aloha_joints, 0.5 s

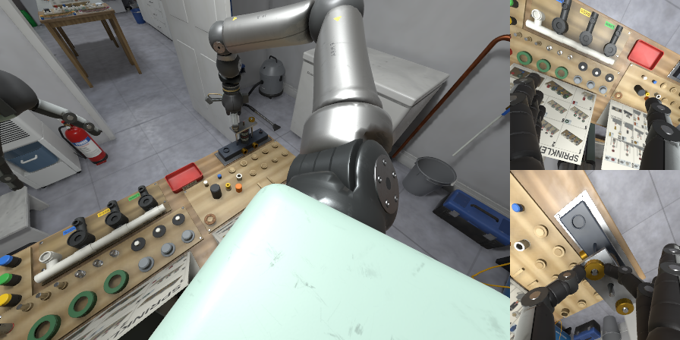R joints -45 117 30 89 -72 19 158, 493 -535 140, 0 0 -100, 65 -76 0, 20, tips 0 -20 144, 23 87 141, 0 17 146, -23 84 143. L joints 133 -13 -121 57 -83 57 -118, 557 -68 363, 0 0 -100, 0 -100 0, 126, tips 0 76 145, 23 -74 147, 0 -74 147, -23 -74 147. Torso joints 730. Camera 96 -68 622, 33 -52 -79, -84 -54 0
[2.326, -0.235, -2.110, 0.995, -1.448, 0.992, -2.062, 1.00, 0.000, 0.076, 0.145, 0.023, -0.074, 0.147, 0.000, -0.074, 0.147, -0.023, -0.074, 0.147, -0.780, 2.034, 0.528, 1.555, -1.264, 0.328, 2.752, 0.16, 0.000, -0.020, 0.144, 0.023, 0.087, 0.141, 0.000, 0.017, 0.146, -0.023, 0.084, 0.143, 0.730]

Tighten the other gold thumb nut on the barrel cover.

[2.326, -0.233, -2.108, 0.999, -1.448, 0.989, -2.061, 1.00, 0.000, 0.076, 0.145, 0.023, -0.074, 0.147, 0.000, -0.074, 0.147, -0.023, -0.074, 0.147, -0.783, 2.030, 0.540, 1.553, -1.274, 0.326, 2.849, 0.04, 0.000, 0.003, 0.133, 0.023, 0.090, 0.140, 0.000, -0.017, 0.128, -0.023, 0.089, 0.140, 0.731]
